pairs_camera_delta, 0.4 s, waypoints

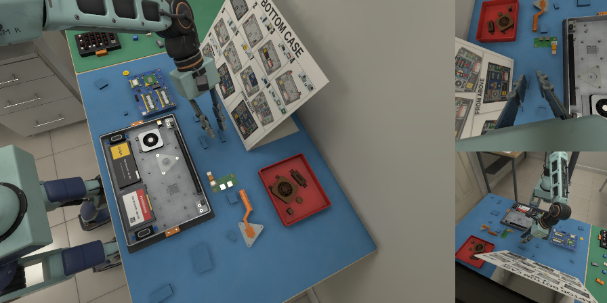R -34 -69 634, 28 70 65, -77 57 -28, 27. Camera 632, 8 -37 -92

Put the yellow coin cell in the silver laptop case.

position x=-119 y=-88 z=+25 rotation rx=-0.2 ry=+1.9 rz=+6.5
